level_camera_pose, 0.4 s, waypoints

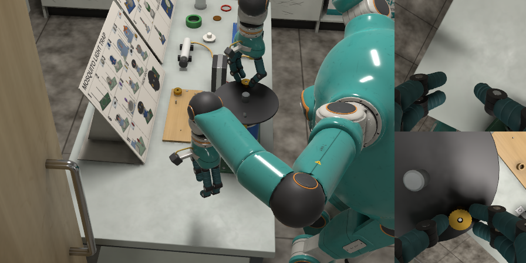R 138 918 1158, -1 100 0, -70 0 71, 23, tips 0 -21 145, 12 18 146, -12 21 147. L 24 989 851, 0 100 0, -40 0 92, 30, tips 0 24 145, 12 -23 146, -12 -23 146. Base. Camera 1140, 1 69 72, 100 -1 0
R535730540499600500430500571023t500500500i500500500m500500500 L506747463500600500460500592030t500500500i500500500m500500500 B500500500

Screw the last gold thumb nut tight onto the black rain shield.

R525727549500600500418500557033t500495500i500507500m500504500
